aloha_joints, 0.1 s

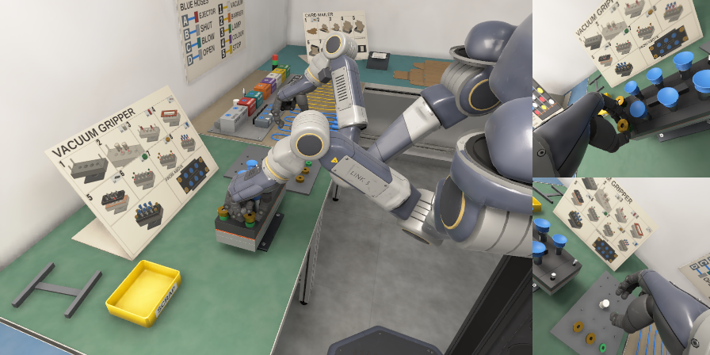R joints -21 50 44 111 -14 -115 -43, 489 -249 994, 1 0 -100, 98 21 1, 32, tips 15 23 124, 24 70 125, 7 70 126, -10 40 66, -21 39 60. L joints -77 48 66 115 -53 -88 -2, 452 91 937, -1 -1 -100, -97 -24 1, 18, tips 15 -31 124, 24 -63 126, 6 -65 125, -10 -40 64, -21 -39 57. Torso joints 555. Base. Camera 210 572 1411, 32 -75 -57, -92 -40 0
[-1.345, 0.843, 1.145, 2.000, -0.924, -1.528, -0.041, 0.19, 0.015, -0.031, 0.124, 0.024, -0.063, 0.126, 0.006, -0.065, 0.125, -0.010, -0.040, 0.064, -0.021, -0.039, 0.057, -0.368, 0.873, 0.776, 1.931, -0.253, -2.011, -0.759, 0.34, 0.015, 0.023, 0.124, 0.024, 0.070, 0.125, 0.007, 0.070, 0.126, -0.010, 0.040, 0.066, -0.021, 0.039, 0.060, 0.555, 0.000, 0.000, 0.000]

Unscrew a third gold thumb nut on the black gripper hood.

[-1.377, 0.900, 1.102, 1.857, -1.271, -1.544, 0.471, 0.03, 0.017, -0.049, 0.118, 0.022, -0.052, 0.123, 0.005, -0.054, 0.121, -0.010, -0.040, 0.061, -0.020, -0.040, 0.055, -0.368, 0.872, 0.777, 1.930, -0.252, -2.010, -0.759, 0.34, 0.015, 0.024, 0.124, 0.024, 0.070, 0.125, 0.007, 0.071, 0.126, -0.010, 0.040, 0.065, -0.021, 0.039, 0.060, 0.555, 0.000, 0.000, 0.000]
